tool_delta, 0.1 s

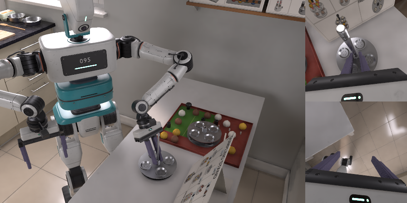R -403 819 786, 0 100 0, -89 0 -45, 128. L 38 927 893, 32 87 -38, -77 0 -64, 22. Base. Camera 1758, 1 56 83, 100 -2 0

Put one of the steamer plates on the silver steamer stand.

R500500500 L499499501500500499514 B500500500
